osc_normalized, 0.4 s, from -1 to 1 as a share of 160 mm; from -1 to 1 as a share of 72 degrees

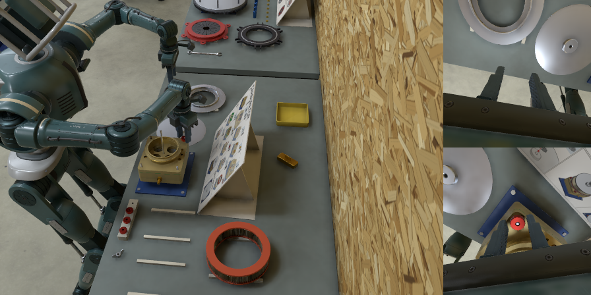R 469 53 939, 0 0 -100, 79 -62 0, 32. L 373 361 982, 0 0 -100, 0 -100 0, 43. Base. Camera 743 -1135 2019, -8 72 -68, 99 10 -1

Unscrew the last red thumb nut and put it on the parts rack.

[0.000, 0.000, -0.026, 0.000, -0.001, -0.022, 0.41, 0.000, 0.000, 0.000, 0.000, 0.000, 0.000, 0.22, 0.000, 0.000, 0.000]
